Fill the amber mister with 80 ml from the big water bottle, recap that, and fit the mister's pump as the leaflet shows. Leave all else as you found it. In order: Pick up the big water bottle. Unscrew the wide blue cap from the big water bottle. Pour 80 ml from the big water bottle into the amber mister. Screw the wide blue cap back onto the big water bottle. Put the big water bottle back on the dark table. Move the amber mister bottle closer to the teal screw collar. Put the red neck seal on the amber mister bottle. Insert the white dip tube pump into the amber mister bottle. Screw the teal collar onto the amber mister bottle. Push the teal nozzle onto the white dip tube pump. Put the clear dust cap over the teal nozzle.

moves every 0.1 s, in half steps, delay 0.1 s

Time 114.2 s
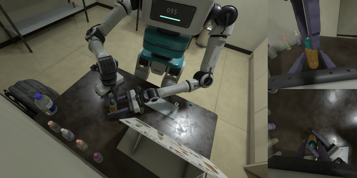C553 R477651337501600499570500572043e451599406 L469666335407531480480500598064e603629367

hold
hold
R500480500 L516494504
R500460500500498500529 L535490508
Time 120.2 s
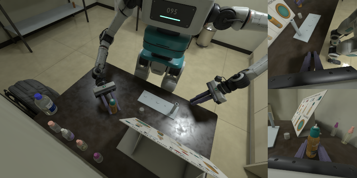C553 R481666330547531418413500450041e457629459 L597666351443582500501500600013e681559379

L406446488
L393444486500498500500
L387446485500496500500e472606464
L385450484500496500500
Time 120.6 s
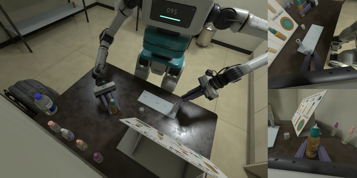C553 R481666330547531418413500450041e457629459 L576654349444583500500500600013e680569376

L382454482500496500500
L381460485500494500500
L381462485
L379466485498496500500
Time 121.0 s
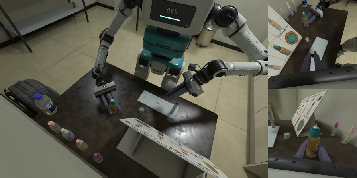C553 R481666330547531418413500450041e457629459 L550645345444583498497500600013e665595363

L377470486498496500500
L376474484500496500500
L374478484500496502500
L375482486499496502500
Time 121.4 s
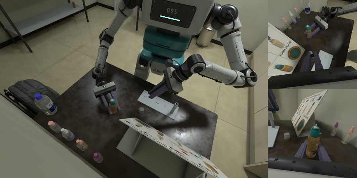C553 R481666330547531418413500450041e457629459 L523638342444583497494500600013e635607350

L377488486499496502500
L379492485
L394498488499498502500
L415502490
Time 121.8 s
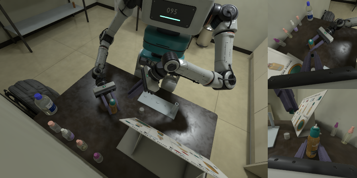C553 R481666330547531418413500450041e457629459 L496636339444583496492500600013e607607345

L442502492499498504500
L468502496
L485502498
L493500498
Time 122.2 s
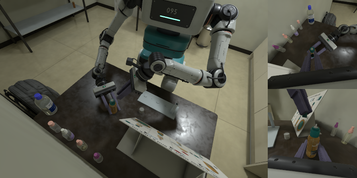C553 R481666330547531418413500450041e457629459 L485636338443582494491501600013e595605345

L498500499
hold
hold
hold
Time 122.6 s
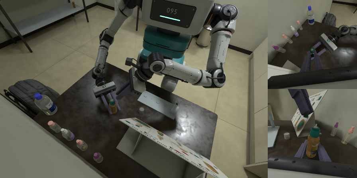C553 R481666330547531418413500450041e457629459 L485636338443582494491501600013e594605345

hold
L487502499
L475504498
L466506496
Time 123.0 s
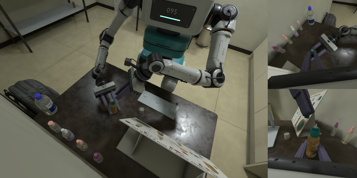C553 R481666330547531418413500450041e457629459 L483636337443582495491500600013e594605346

L462506495500500500500
L468504498
L481504499
L491508498
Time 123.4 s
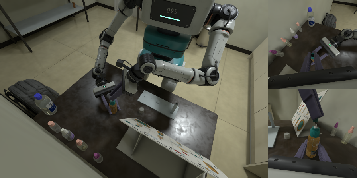C553 R481666330547531418413500450041e457629459 L476637337443582495491500600013e587603347

L498514499
L500518500
L502518500
L502522500
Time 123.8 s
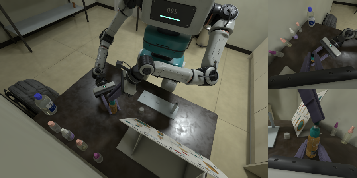C553 R481666330548531418413500450041e457629459 L475639337442581494491500600013e586604347

L502524500
L502514500
L502504500
L502502500
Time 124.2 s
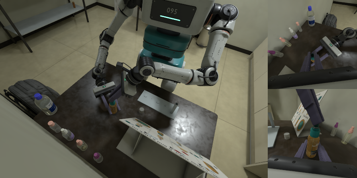C553 R481666330547531418413500450041e457629459 L475641337442581494491500600013e587604348

hold
hold
L500502500500500498515
hold
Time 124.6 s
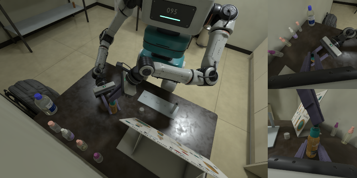C553 R481666330547531418413500450041e457629459 L475641337443582495491500600013e586604348

hold
hold
hold
hold
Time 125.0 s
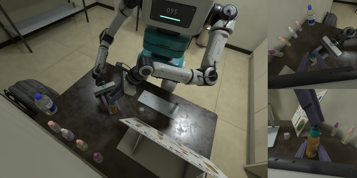C553 R481666330547531418413500450041e457629459 L475641337443582494491501600028e586604348

hold
hold
L504482499
L513466501500500500523
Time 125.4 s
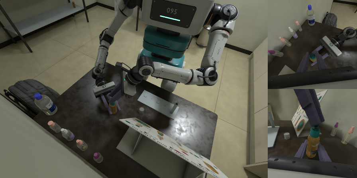C553 R481666330547531418413500450041e457629459 L475641337443582494491500600028e586604348

L527464501
L546472501502498500500
L573494502502496500500
L598520504500494500500
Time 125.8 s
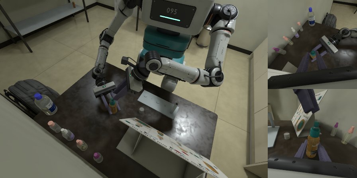C553 R481666330548531418413500450041e457629459 L483634337443582494490500599035e591602345

L606542504500494500500
L604558503502494500500
L594572503502492500500
L583578504502492500500
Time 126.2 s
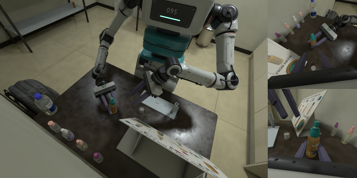C553 R481666330547531418413500450041e457629459 L506644337443582491484500599051e613609346

L565572502
L548562500500498498500
L529544501500498498500
L516526500500498500500
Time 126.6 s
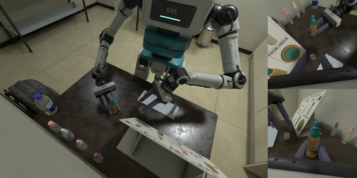C553 R481666330547531418413500450041e457629459 L519659338444582489481500598051e629614353

L508514500
L504506499
hold
hold
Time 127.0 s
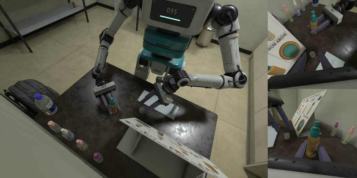C553 R481666330547531418413500450041e457629459 L520661337444582489481500598051e632615354

hold
hold
hold
L494514500
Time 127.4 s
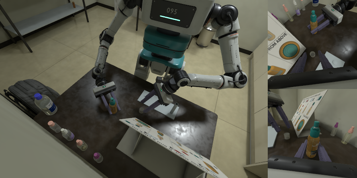C553 R481666330547531418413500450041e457629459 L520661337444582489480500598051e632615354

L489530497
L489534497
L491530498
L493524498
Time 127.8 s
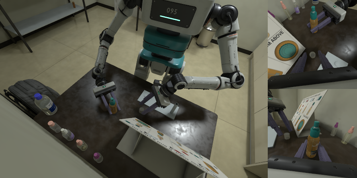C553 R481666330547531418413500450041e457629459 L518667337444582489481500598051e630616355

L493518498
L498510499
hold
L500500500500498500500
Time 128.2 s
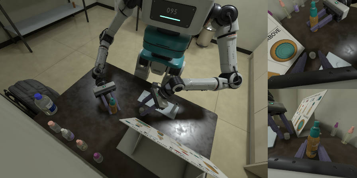C553 R481666330547531418413500450041e457629459 L517670337444582489481500598051e629618356

L500500500500498500470
hold
L500500500
hold
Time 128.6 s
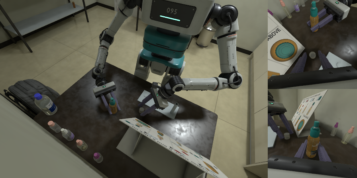C553 R481666330547531418413500450041e457629459 L517670337444582489480500598051e629618356

hold
hold
hold
hold
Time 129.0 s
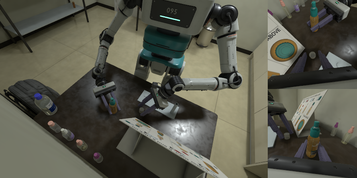C553 R481666330547531418413500450041e457629459 L517670337444582489480500598051e629618356

hold
hold
hold
hold
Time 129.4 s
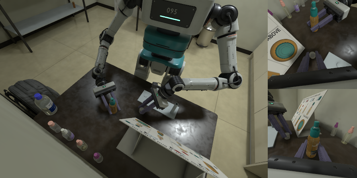C553 R481666330547531418413500450041e457629459 L517670337444582489480500598026e629618356

L500482500
L496462501
L482442501
L466426502
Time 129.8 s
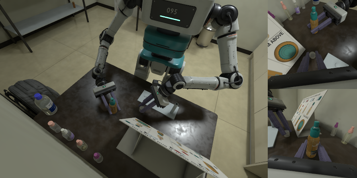C553 R481666330547531418413500450041e457629459 L517665337444582489480500598026e629617355

L448414505
L433406504
L423408505
L417420506
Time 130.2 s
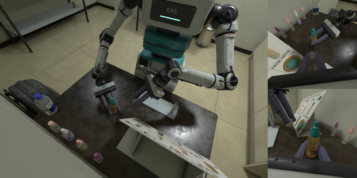C553 R481666330547531418413500450041e457629459 L504645338444582489480500598026e616613349

L420444503
L428464502
L451482500
L469492500
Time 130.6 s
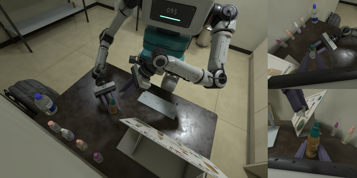C553 R481666330547531418413500450041e457629459 L488634339445583489480500598026e597606346

L485496500
L494498500
hold
hold
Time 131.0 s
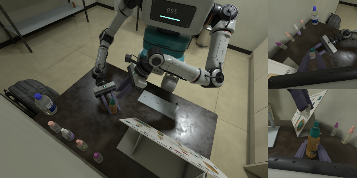C553 R481666330547531418413500450041e457629459 L485634339444582489480500598026e593605346

hold
hold
hold
L487502497
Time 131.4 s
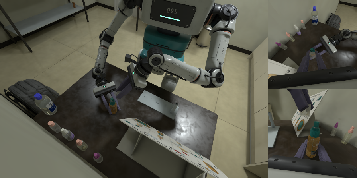C553 R481666330547531418413500450041e457629459 L485634339444582489480500598026e593605346

L473504492
L467504490
L465502490
L471502493
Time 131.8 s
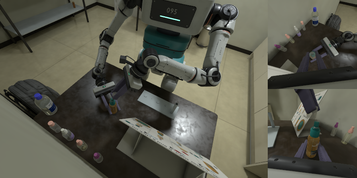C553 R481666330547531418413500450041e457629459 L479634337444582489480499598026e588603346

L481504497
L491516498
L498526499
L500528498
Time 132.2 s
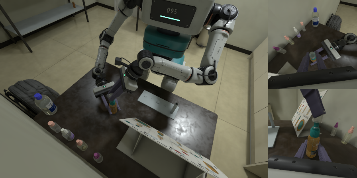C553 R481666330547531418413500450041e457629459 L475637336444582489480500598026e585603347

L500522500
L500520502
L500518500
L500516500
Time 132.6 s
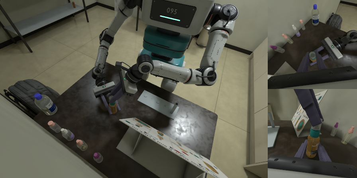C553 R481666330547531418413500450041e457629459 L475641336444582489480500598026e586605349

L502518500
L502512500
L500504500
L500502500
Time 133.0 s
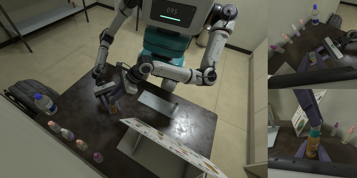C553 R481666330547531418413500450041e457629458 L475642336444582489480500598026e586605349

hold
hold
L500502500500500500515
hold
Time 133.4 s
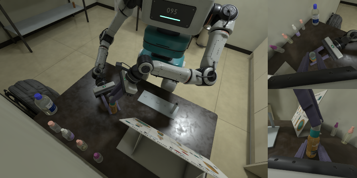C553 R481666330547531418413500450041e457629459 L475642336444582489480500598026e586605349

hold
hold
hold
hold
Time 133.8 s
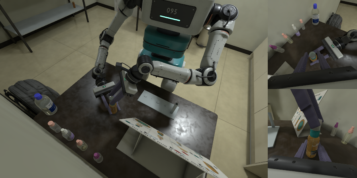C553 R481666330547531418413500450041e457629459 L475642336444582489480500598041e586605349

R500500500500500500523
hold
hold
hold
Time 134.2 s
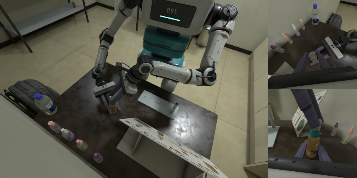C553 R481666330547531418413500450041e457629459 L475642336444582489480500598041e586605349

hold
hold
hold
hold
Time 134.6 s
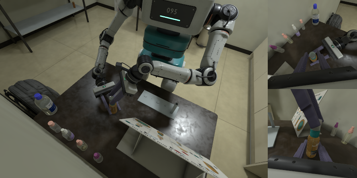C553 R481666330547531418413500450056e457629459 L475642336444582489480500598041e586605349

hold
hold
hold
hold
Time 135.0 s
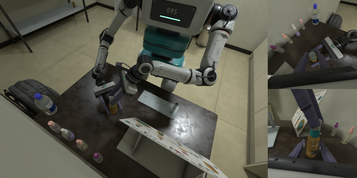C553 R481666330547531418413500450064e457629459 L475642336444582489480500598041e586605349

R491494515 L504482501
R483488529 L511462501500500500539e503494495
R477486539 L520448505
R475484541500500500516 L530444513
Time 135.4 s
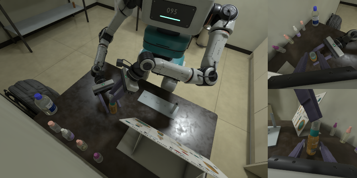C553 R479665334547531418413500450064e455628462 L477636337444582489480500598042e586605348

R476482543500502500500 L550434527
R478478545502502500500e487482549 L565430537
R484460551509508502500 L567438539
R492446558514512505500 L558452535
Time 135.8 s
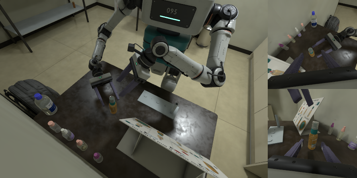C553 R473660344546533417412501452080e452625472 L489622343444582488480500598080e592602344

R505442552516512504500e432404550 L539472525
R513444542516512504500e451420535 L522486513
R515444535515512502500e485460533 L512492507
R515444533515514502500e513498534 L507494504
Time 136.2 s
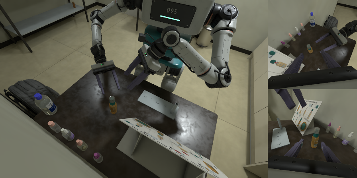C553 R475647355536544418408502461080e440606483 L496616347444582488480500598080e597601343

R513446534515514502500e519508528
R509458527511510501500e511502520
R504474517506506500500e505498511
R500488508502504501500e501498504
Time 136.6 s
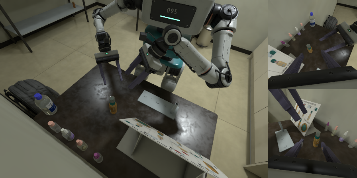C553 R477637362528552419405503469080e442606489 L497616348444582489480500598080e597600342

Re500498500
hold
hold
hold
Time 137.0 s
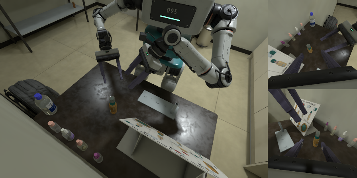C553 R477636362527553419405503470080e442605490 L497616348444582489480500598080e597600342

hold
hold
hold
hold
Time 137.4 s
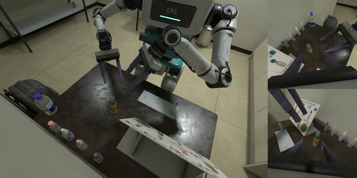C553 R477636362527553419405503470080e442605490 L497616348444582489480500598080e597600342

hold
hold
hold
hold
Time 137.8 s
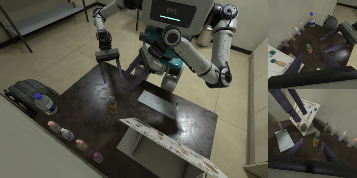C553 R477636362527553419405503470080e442605490 L497616348444582489480500598080e597600342

hold
hold
hold
hold
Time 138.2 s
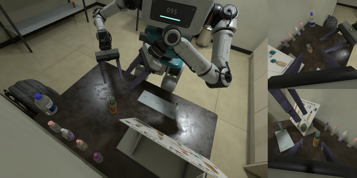C553 R477636362527553419405503470080e442605490 L497616348444582489480500598080e597600342

done
